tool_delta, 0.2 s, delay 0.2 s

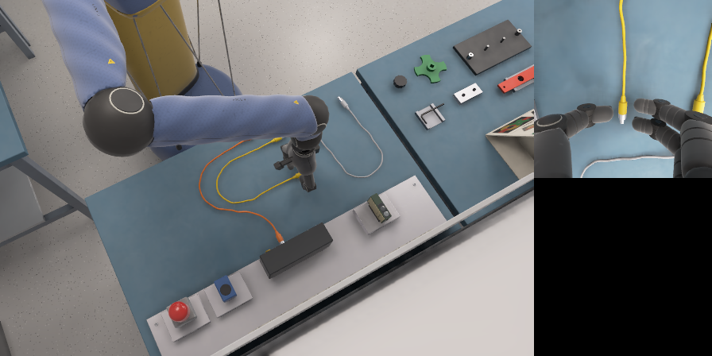R 108 1239 469, 1 100 0, -41 0 91, 28, tips 0 -26 159, 15 25 160, -15 25 160. Camera 1274, 1 94 34, 100 -1 0

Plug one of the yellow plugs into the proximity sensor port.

R501500523500500498500t500499500i500500499m500500500
